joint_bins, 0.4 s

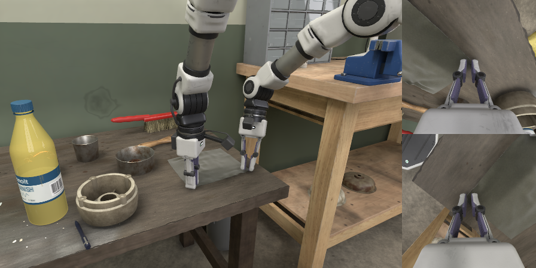R joints 93 -21 47 23 -55 -129, 612 22 19, -21 24 -95, 71 71 2, 10. L joints 106 -6 80 6 -25 -135, 607 201 16, 1 -2 -100, -71 70 -2, 10. Torso joints 568. Camera 58 449 386, 83 -41 -37, -44 -90 0

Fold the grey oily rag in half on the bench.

123 128 117 125 124 132 1 126 126 122 129 124 129 11 128
